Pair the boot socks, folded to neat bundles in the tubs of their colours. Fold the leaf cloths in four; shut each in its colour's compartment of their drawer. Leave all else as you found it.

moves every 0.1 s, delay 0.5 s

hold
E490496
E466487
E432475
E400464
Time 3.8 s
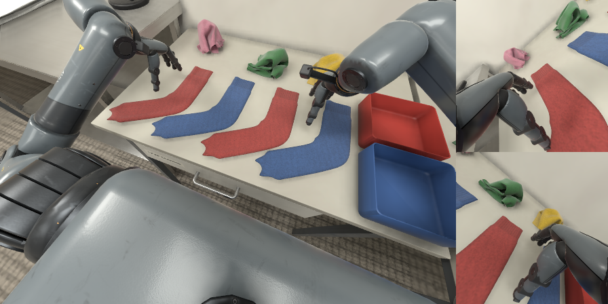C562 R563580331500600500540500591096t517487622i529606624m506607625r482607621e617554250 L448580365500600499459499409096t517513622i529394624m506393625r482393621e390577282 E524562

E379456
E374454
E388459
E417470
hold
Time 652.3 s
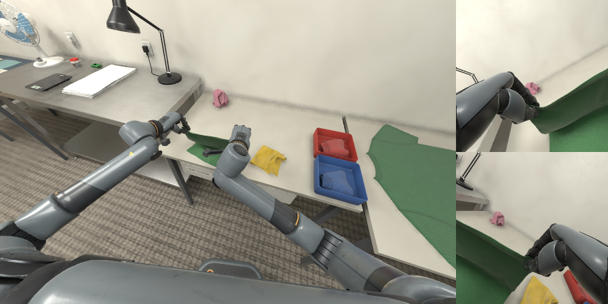C550 R509608357506588548527453584000t516535625i524550625m506549625r486543556e566613261 L454609376534587536471546416000t515462624i524450625m506450625r486457556e386588259 E506550

R500472495495501500500e494485518 L498472495496500502500
R498478492495500500500e498485517 L497476491496500502500
R496481488496500500500e498488513 L495481487497500502500
R495485483 L493485483498500502500
R493489480498501499500 L491489480
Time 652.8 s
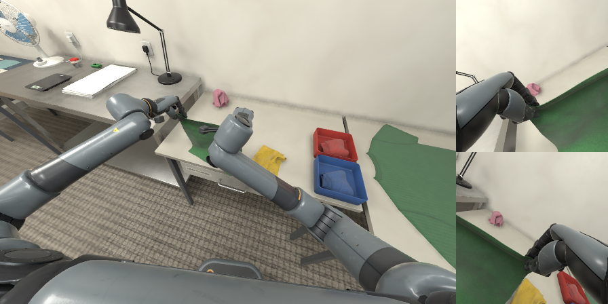C550 R509591357506592538529462588000t516535625i524550625m506549625r486543556e565604275 L453592375530591529470538412000t515462624i524450625m506450625r486457556e382575266 E506550

R493493481 L492493481499500501500
R494495485 L495496485499500501500
R497498492499500500500 L497498492499500501500
L499500498
R501500500
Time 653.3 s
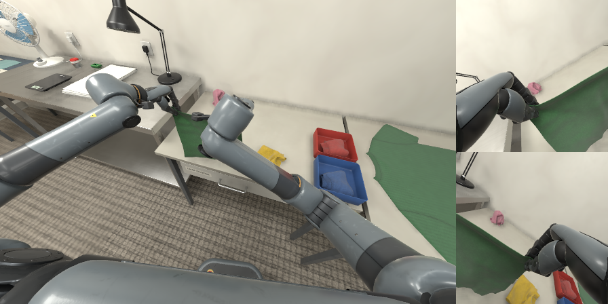C550 R507581350506594532529468590000t516535625i524550625m506549625r486543556e563598282 L451581369527593524469532410000t515462624i524450625m506450625r486457556e378564265 E506550

hold
hold
hold
hold
hold
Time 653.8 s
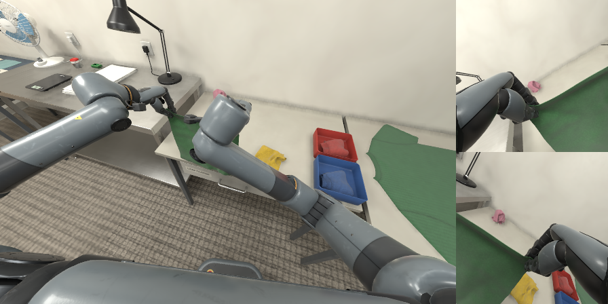C550 R505579345507595531530469590000t516535625i524550625m506548625r486543556e560598282 L449580363526594523469530410000t515462624i524450625m506450625r486457556e375560259 E506550

hold
hold
hold
hold
hold
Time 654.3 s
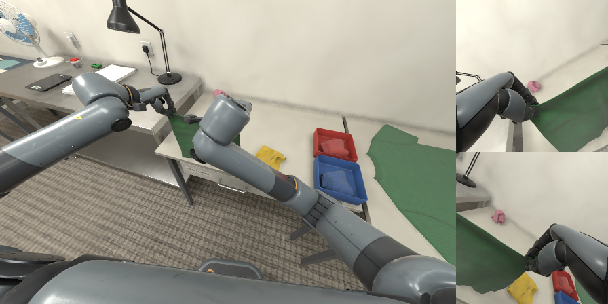C550 R505579345507595530530469590000t516535625i524550625m506548625r486543556e560598282 L449580363526594523469530410000t515462624i524450625m506450625r486457556e375560259 E506550

hold
hold
hold
hold
hold
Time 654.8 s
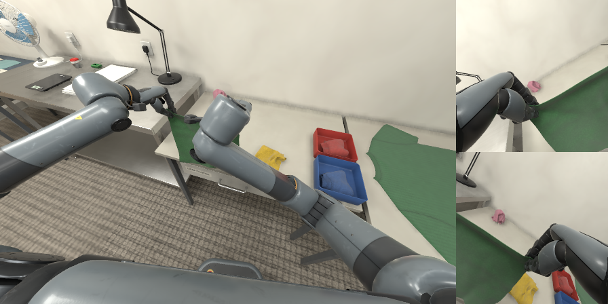C550 R505579345507595530530469590000t516535625i524550625m506548625r486543556e560598282 L449580363526594523469530410000t515462624i524450625m506450625r486457556e375560259 E506550

hold
hold
hold
hold
hold
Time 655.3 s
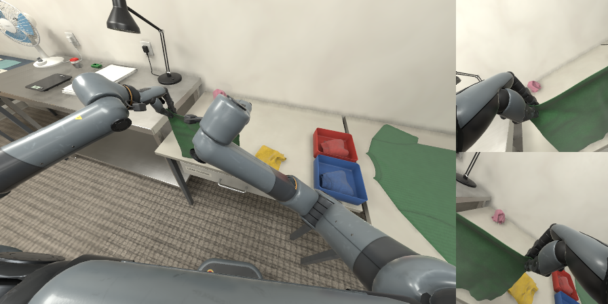C550 R505579345507595530530469590000t516535625i524550625m506548625r486543556e560598282 L449580363526594523469530410000t515462624i524450625m506450625r486457556e375560259 E506550

hold
hold
hold
hold
hold
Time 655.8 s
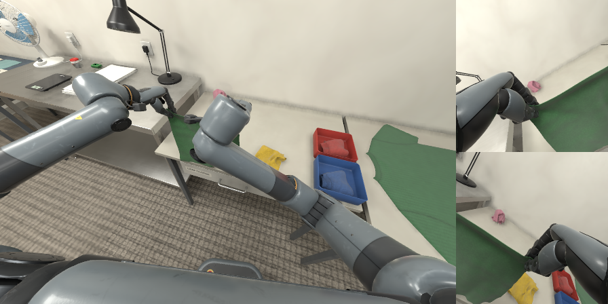C550 R505579345507595530530469590000t516535625i524550625m506548625r486543556e560598282 L449580363526594523469530410000t515462624i524450625m506450625r486457556e375560259 E506550

hold
hold
hold
hold
hold
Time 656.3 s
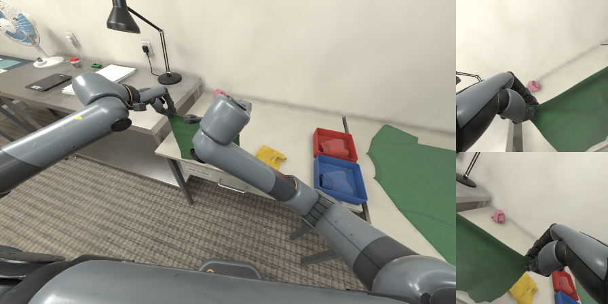C550 R505579345507595530530469590000t516535625i524550625m506548625r486543556e560598282 L449580363526594523469530410000t515462624i524450625m506450625r486457556e375560259 E506550

hold
hold
hold
hold
hold
